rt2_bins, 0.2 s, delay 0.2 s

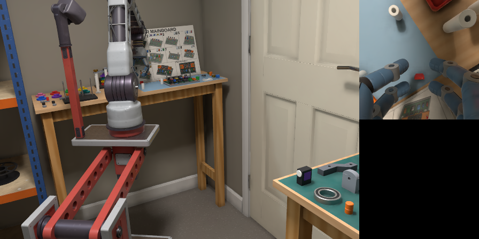R 769 48 914, -14 -1 -99, -3 100 0, 27, tips 18 -21 147, 18 22 147, -18 21 147, -18 -22 147. Base. Camera -1072 -509 1272, 93 18 -32, 17 -98 -6

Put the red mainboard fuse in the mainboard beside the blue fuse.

0 128 128 127 128 128 129 201 128 128 128 128 128 128 128 128 128 128 128 128 128 128 128
